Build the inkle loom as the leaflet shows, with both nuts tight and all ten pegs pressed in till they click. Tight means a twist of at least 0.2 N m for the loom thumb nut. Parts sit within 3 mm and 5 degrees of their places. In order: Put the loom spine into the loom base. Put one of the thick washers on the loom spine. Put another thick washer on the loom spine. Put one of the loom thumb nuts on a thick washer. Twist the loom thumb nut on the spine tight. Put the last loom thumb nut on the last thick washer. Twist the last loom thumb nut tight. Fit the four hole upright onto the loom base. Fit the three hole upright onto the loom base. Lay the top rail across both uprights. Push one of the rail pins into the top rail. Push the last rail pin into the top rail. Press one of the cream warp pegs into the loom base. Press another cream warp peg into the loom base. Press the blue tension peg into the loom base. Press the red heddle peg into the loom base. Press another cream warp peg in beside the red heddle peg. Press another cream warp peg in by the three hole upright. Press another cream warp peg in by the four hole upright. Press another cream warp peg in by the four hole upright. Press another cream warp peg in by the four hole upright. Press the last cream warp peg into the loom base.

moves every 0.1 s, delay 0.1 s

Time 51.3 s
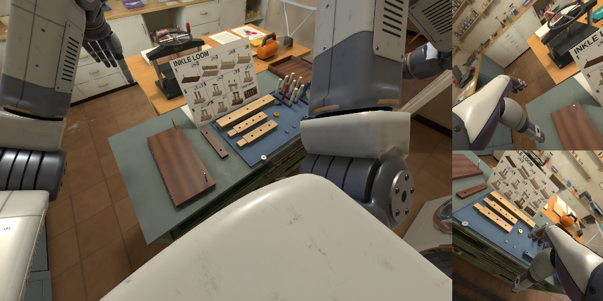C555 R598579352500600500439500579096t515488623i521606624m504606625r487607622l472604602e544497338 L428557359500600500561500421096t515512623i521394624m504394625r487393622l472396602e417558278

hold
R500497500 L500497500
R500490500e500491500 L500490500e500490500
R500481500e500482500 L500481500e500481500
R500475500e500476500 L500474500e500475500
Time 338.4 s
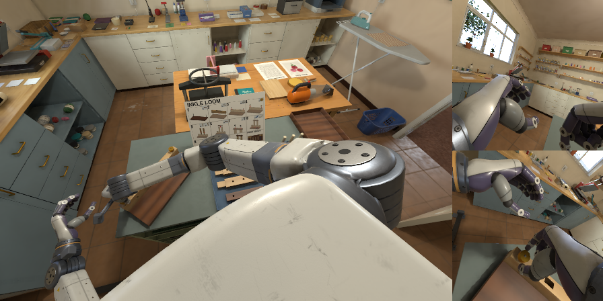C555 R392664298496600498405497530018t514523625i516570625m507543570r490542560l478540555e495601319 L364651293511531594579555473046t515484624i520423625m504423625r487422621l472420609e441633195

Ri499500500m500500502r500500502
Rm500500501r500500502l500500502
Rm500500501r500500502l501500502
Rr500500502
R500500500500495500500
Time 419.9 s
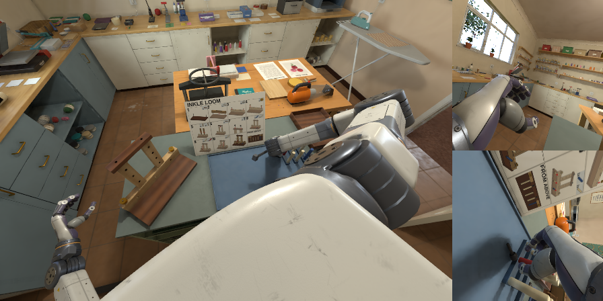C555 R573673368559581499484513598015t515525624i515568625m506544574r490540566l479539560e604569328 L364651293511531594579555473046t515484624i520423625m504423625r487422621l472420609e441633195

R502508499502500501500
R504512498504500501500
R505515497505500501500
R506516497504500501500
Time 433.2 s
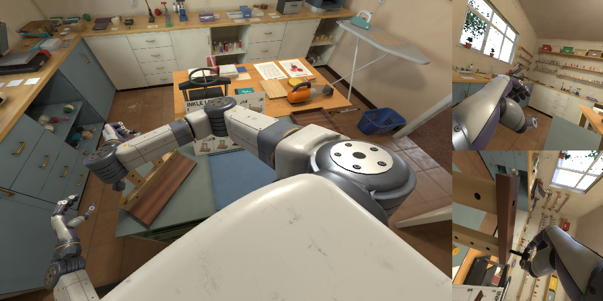C555 R417608343526546585405498530005t515533624i515562626m507545563r490543557l478542551e499580337 L364650293511531594579555473046t515484624i520423625m504423625r487422621l472420609e440633195

R500507501t501507498
R500507500t500505499i501495499
R500507499t499503499i500497499
R500506499
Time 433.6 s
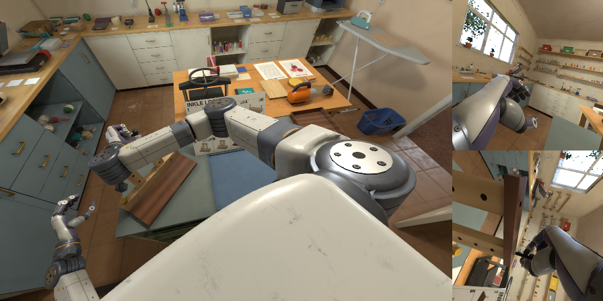C555 R417611344526547585405498530000t516537623i516556624m507545563r490543557l478542551e499581337 L364651293511531594579555473046t515484624i520423625m504423625r487422621l472420609e441633195

R500506500t500504499i501496499m500500501
R500506500
R500505500
R500503500i500496499
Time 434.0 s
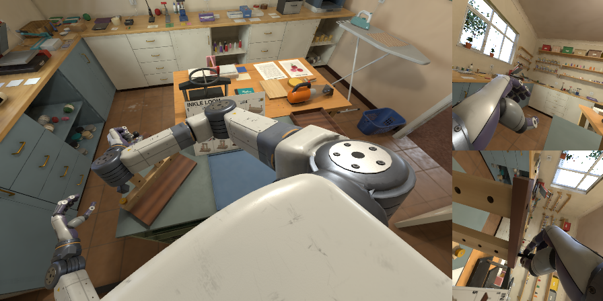C555 R417613344526547585405498530000t515537623i517556624m507545563r490543557l478542551e499582336 L364651293511531594579555473046t515484624i520423625m504423625r487422621l472420609e441633195

Rt501505499
Ri500495499
hold
hold
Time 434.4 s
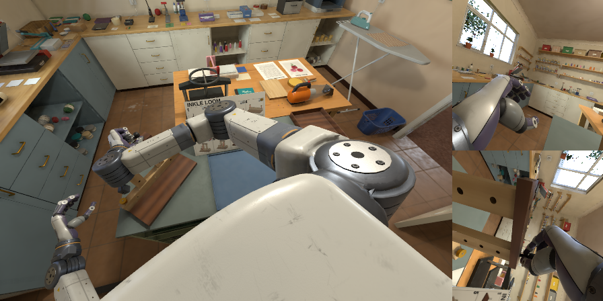C555 R417614344526546585405498530000t515538623i516557625m507545564r490543557l478542551e499583336 L364651293511531594579555473046t515484624i520423625m504423625r487422621l472420609e441633195

Rt500502499i500498499
Rt500499500i500501500
Rt500497500i500503500
Rt500496500i499505500
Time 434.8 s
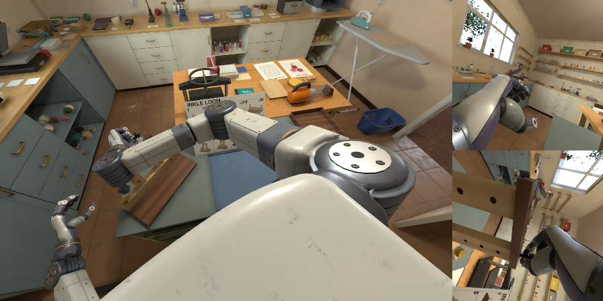C555 R417614344526547585405498530000t516537624i516557625m507545564r490543557l478542551e499583336 L364651293511531594579555473046t515484624i520423625m504423625r487422621l472420609e441633195

Rt500489500i499511500m500499503r500498502l500499501
Rt500489500m500498504r500498504l501498505
Ri500507500m500497505r500497505l500499503
Ri500503500m499498504r500499506l500499506
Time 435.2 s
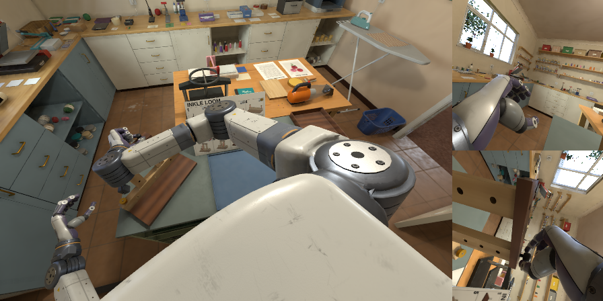C555 R417614344526547585405498530012t515528624i515566625m507544566r490541559l478541553e499583336 L364651293511531594579555473046t515484624i520423625m504423625r487422621l472420609e441633195

Rm499501506l500499504
Rt500499501r500501503
Rr500500502
Rl501500501
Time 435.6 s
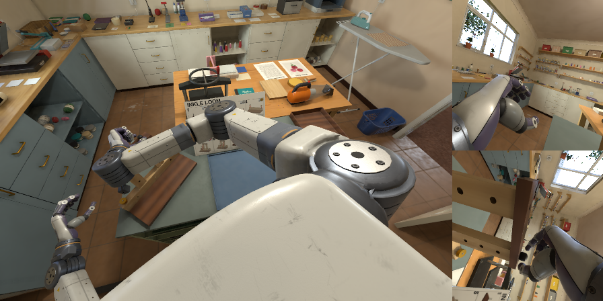C555 R417614344526547585405498530017t515524624i515570625m506543572r490540564l478539558e499583336 L364651293511531594579555473046t515484624i520423625m504423625r487422621l472420609e441633195

Rm500500501
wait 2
R500496497t500502499
R499491495t500507499i500496500m500500499r500500499
R499485492t500501500i500499500m500500501r500500501
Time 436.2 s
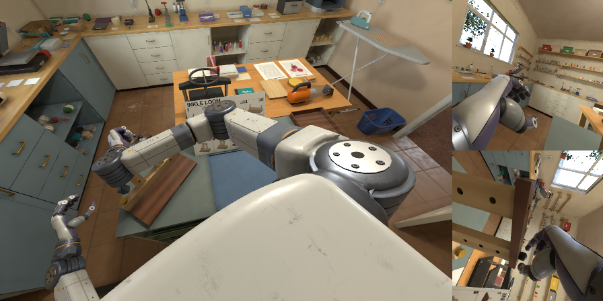C555 R417613343526547585405498530017t515525624i515570625m506543574r490540566l479539559e499583336 L364651293511531594579555473046t515484624i520423625m504423625r487422621l472420609e441633195

R502481492t500504499i500497499m500501500r500501500
R518481499t500497500i500501500m500500501r500500501
R536485509t500498500e528493521
R553495519500501500500e545496527
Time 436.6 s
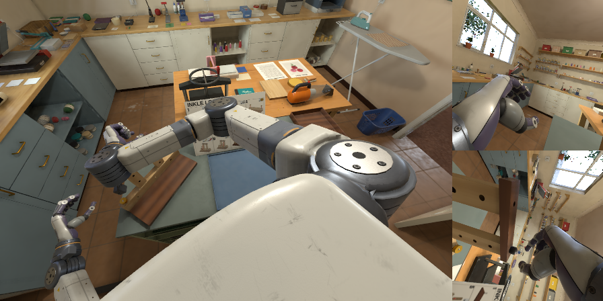C555 R421606342526546585405498530013t515527624i515568625m506544574r490540566l479539559e500581338 L364651293511531595579555473046t515484624i520423625m504423625r487422621l472420609e441633196

R561505523499501501500e556500526
R563516526497502503500e565505521
R561523526494503505500e568507515
R559527527491505507500e572506510
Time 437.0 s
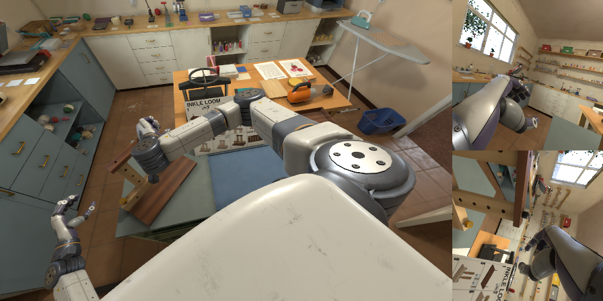C555 R444609350525550583405496531015t515525624i516569625m506543574r490540566l479539559e521580347 L364650293511531594579555473046t515484624i520423625m504423625r487422621l472420609e440633195

R559529528490506508500e574504504
R559528528489506509500e575499498
R560529527489506509500e574494493
R561528524489506510500e574487489
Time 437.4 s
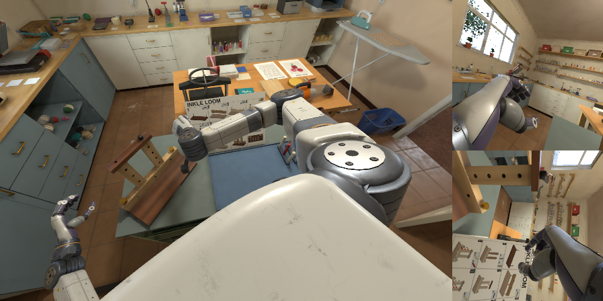C555 R468621361525564573408490539015t515525624i516569625m506543574r490540566l479539559e551582350 L364650293511531594579555473046t515484624i520423625m504423625r487422621l472420609e441633195

R561527521489506510500
R561524518489506509500
R563522517489506509500
R566520513489506509500
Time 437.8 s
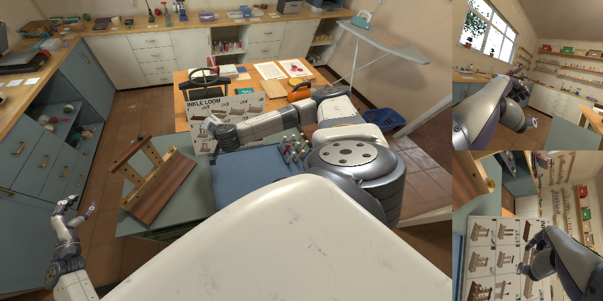C555 R489631369521575562413486547015t515525624i516569625m506543574r490540566l479539559e579575344 L364650293511531594579555473046t515484624i520423625m504423625r487422621l472420609e440633195

R568518510489506510500
R569514509488506510500
R567510508488506510500
R568507505488506510500
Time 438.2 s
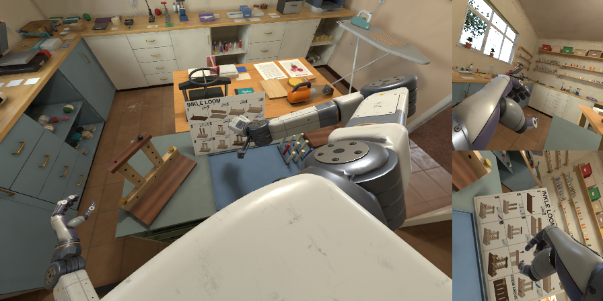C555 R519639373514588546420483558015t515525624i516569625m506543574r490540566l479539559e602561332 L364650293511531594579555473046t515484624i520423625m504423625r487422621l472420609e440633195

R568505502488506511500
R568502499488506511500e525460463
R567500497488506510500
R561500496489505509500
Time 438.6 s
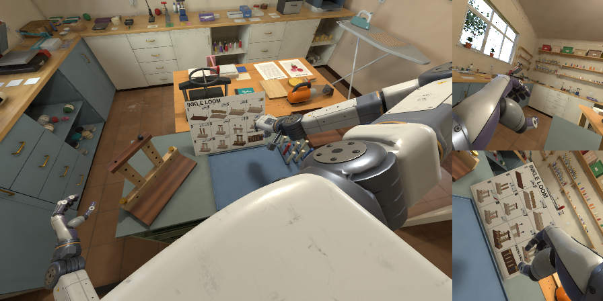C555 R546641373504595530428482567015t515525624i516569625m506543574r490540566l479539559e614543318 L364650293511531594579555473046t515484624i520423625m504423625r487422621l472420609e441633195

R555502496491504508500
R551503497491504507500
R551505498491505507500
R552506498491505507500
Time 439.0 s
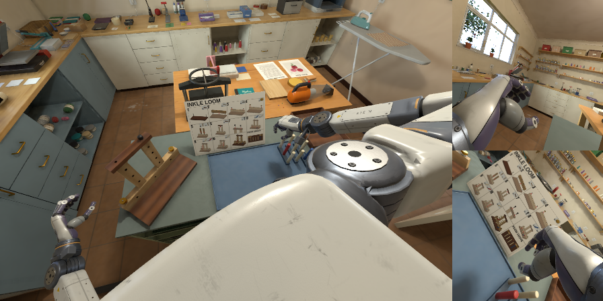C555 R568642372495598517434484574015t515525624i516569625m506543574r490540566l479539559e622540303 L364650293511531594579555473046t515484624i520423625m504423625r487422621l472420609e441633195

R555507499492504507500
R562509500493503506500
R568512501495503505500
R569514501e501530485
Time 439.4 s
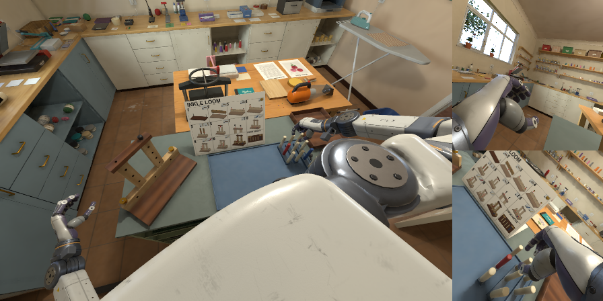C555 R591645371487599507440486579015t515525624i516569625m506543574r490540566l479539559e627550288 L364650293511531594579555473046t515484624i520423625m504423625r487422621l472420609e441633195

R567515500e499529492
R563517498e497528500
R549522497e495527506
R530530498
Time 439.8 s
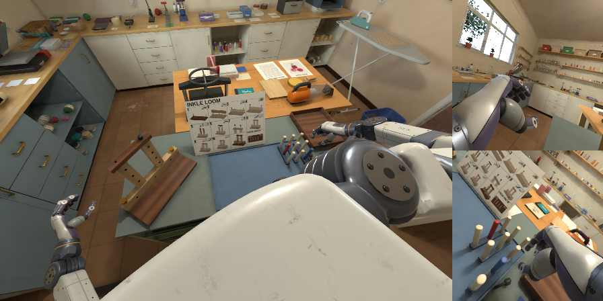C555 R618652371485599506441486580015t515525624i516569625m506543574r490540566l479539559e627562284 L364650293511531594579555473046t515484624i520423625m504423625r487422621l472420609e440633195

R513537499
R505539500e487542503
R502537500e483550497
R500531499e483544497
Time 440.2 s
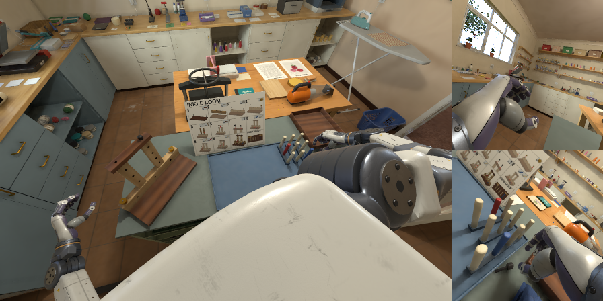C555 R623666370485599506441486579015t515525624i516569625m506543574r490540566l479539559e623575287 L364651293511531594579555473046t515484624i520423625m504423625r487422621l472420609e441633195

R500522499e487528501
R500511500e493514501
Re497505500
R500500500
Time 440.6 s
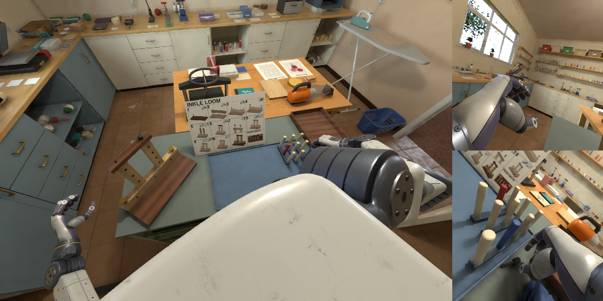C555 R623674370485599506441486580015t515525624i516569625m506543574r490540566l479539559e618589287 L364650293511531594579555473046t515484624i520423625m504423625r487422621l472420609e441633195

hold
hold
R500502500
R499506500499499499500
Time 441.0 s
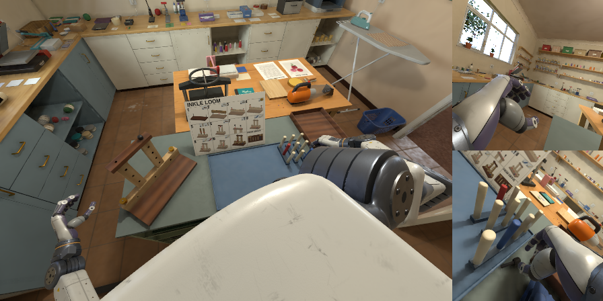C555 R623674370486599506441486580015t515525624i516569625m506543574r490540566l479539559e617589287 L364650293511531594579555473046t515484624i520423625m504423625r487422621l472420609e441633195

R498511499499499498500
R498515499499498497500
R499517498
R499515499499499499500
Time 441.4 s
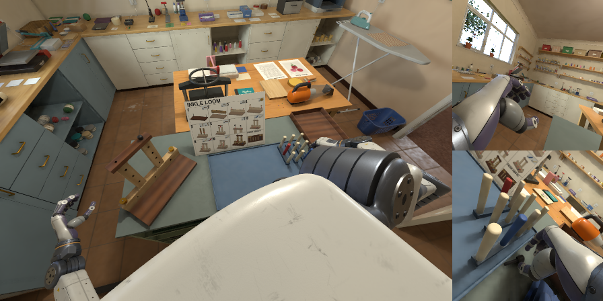C555 R623678370488599505440489579015t515525624i516569625m506543574r490540566l479539559e616592288 L364650293511531594579555473046t515484624i520423625m504423625r487422621l472420609e441633195

R500511499e491513503
R500508500e492511502
hold
hold
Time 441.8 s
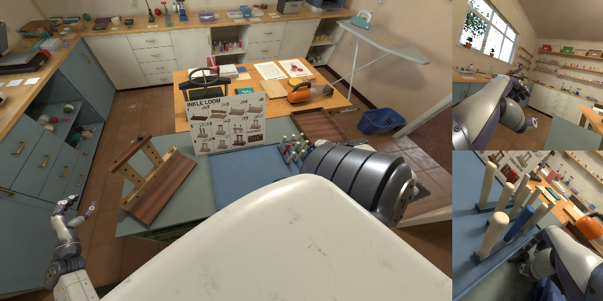C555 R623683369489599504439490578015t515525624i516569625m506543574r490540566l479539559e612597289 L364650293511531594579555473046t515484624i520423625m504423625r487422621l472420609e441633195

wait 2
R500501500t500504500i500497500
R500502501
Ri500496500e496505501
Rt500504500i500496500
hold
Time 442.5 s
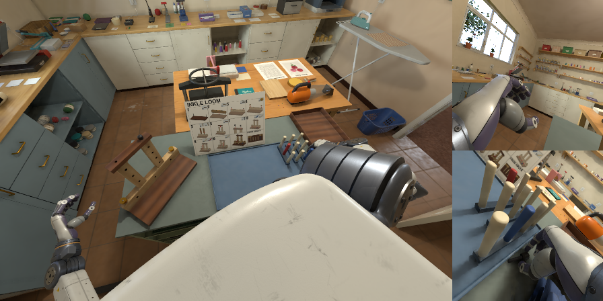C555 R623683370489599504439490578012t516527624i516567625m506543574r490540566l479539559e611598290 L364650293511531594579555473046t515484624i520423625m504423625r487422621l472420609e441633196

Rt500504500i500496500
Rt500501500i500499500
Rt500505499i500495499m500500499r500500499
Rt500510497i501490497m500500497r500500497l500500497
Rt501513496i502488496
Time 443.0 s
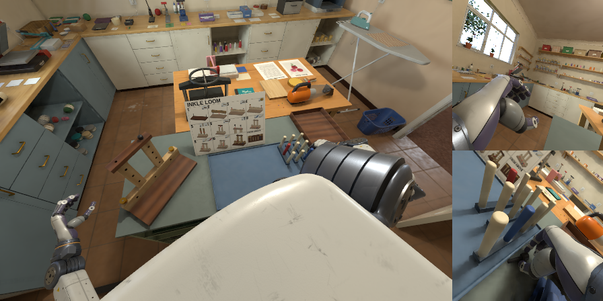C555 R623683370489599504439490578009t516529624i515563625m506543574r490540566l479539559e611598290 L364650293511531594579555473046t515484624i520423625m504423625r487422621l472420609e441633196

R500502500m500500497r500500497
R500501500t501513497i502488497m500500497r500500497l501500498
R500499500t500512497m500500497r500500497l501501498
R500495501i501488496m500500497r500500497l501501498e500501497
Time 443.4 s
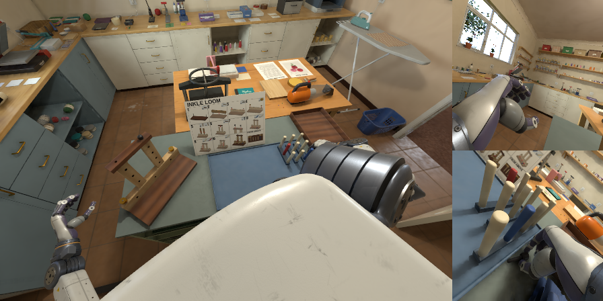C555 R623683370489599504439490578007t516531624i516563625m506543570r490540562l479539556e611598290 L364650293511531594579555473046t515484624i520423625m504423625r487422621l472420609e441633195

R501491501t500510497i501490496m500500497r500500497l500500498e501501495
R501486501t500506499i500494498m500500497l500500498e504497493
R502481500t500505499i501495499m500500497r499501498e508492491
R502481500m500501498l500501499
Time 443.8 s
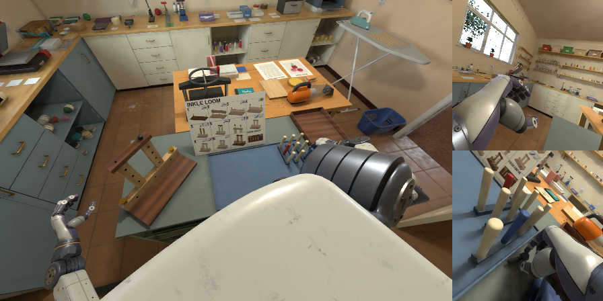C555 R623679370489599504439490578008t515530624i515563625m506544566r491540559l479540553e611598288 L364650293511531594579555473046t515484624i520423625m504423625r487422621l472420609e441633195

R501484500m500501500r499502500
R500490500
hold
hold
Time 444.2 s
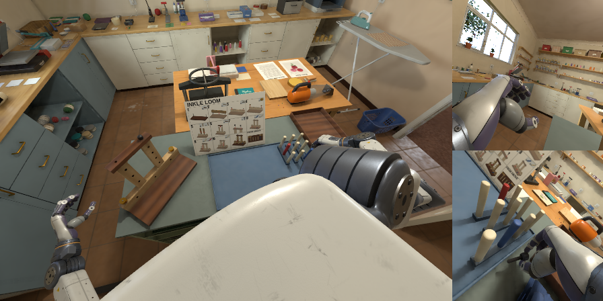C555 R623673370489599504439490578009t515530624i516563625m507544565r490541559l479541553e614595285 L364650293511531594579555473046t515484624i520423625m504423625r487422621l472420609e441633195

R500500500
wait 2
Re503494501
Re507488503
Re508484505
